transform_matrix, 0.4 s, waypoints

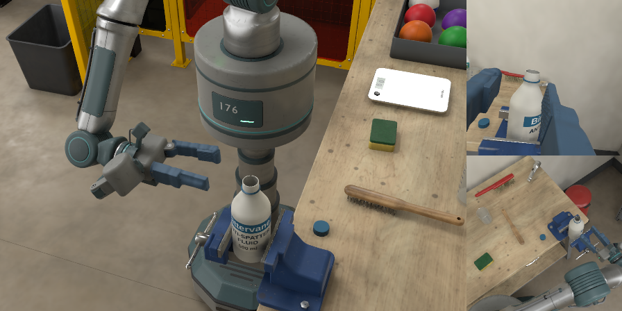R 622 108 254, 5 100 -1, 99 -5 -11, 56. Camera 1278 435 980, -68 -28 -67, -35 94 -3
matrix: 0.106 0.993 0.052 0.622 0.001 -0.052 0.999 0.108 0.994 -0.106 -0.006 0.254; gripper: 0.056

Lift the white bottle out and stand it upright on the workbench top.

matrix: 0.009 1.000 0.013 0.623 0.002 -0.013 1.000 0.164 1.000 -0.009 -0.002 0.265
